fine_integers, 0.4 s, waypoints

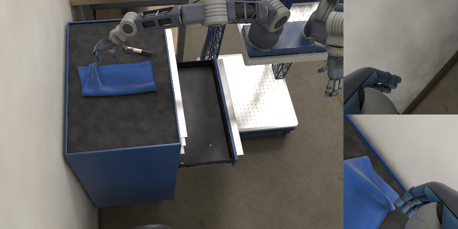R 293 -858 472, 0 -6 -100, 3 -100 6, 43, tips 13 12 104, 18 67 105, 3 67 105, -11 67 102. L 617 -73 664, 0 0 -100, -100 0 0, 81, tips 13 10 103, 18 -89 104, 3 -89 105, -11 -90 102. Camera 1254 -731 1745, -46 8 -88, 12 99 3
29306,-85790,47238,30788,453,58,4262,1286,1169,10408,1774,6675,10519,301,6707,10548,-1070,6721,10229,61686,-7342,66350,22212,-22207,-32,8060,1259,1027,10332,1776,-8898,10428,338,-8947,10526,-1057,-9014,10208

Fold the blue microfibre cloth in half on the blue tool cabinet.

33666,-73027,45524,31463,532,-14,4256,1289,1177,10409,1773,6700,10532,296,6711,10544,-1068,6762,10196,61677,-7348,66337,22209,-22212,-14,8060,1259,1027,10332,1776,-8898,10428,338,-8947,10526,-1057,-9014,10208
